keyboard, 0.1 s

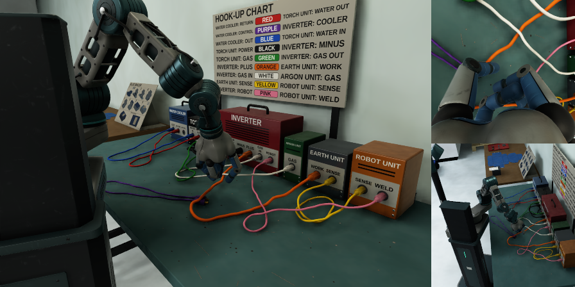R 7 324 755, 13 93 35, 94 0 -35, 26, tips 0 -23 158, -12 0 129, 0 23 158, 24 0 97. Base. Camera 391, -1 28 96, 100 2 0

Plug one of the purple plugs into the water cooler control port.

> a5 r5 e4 x1
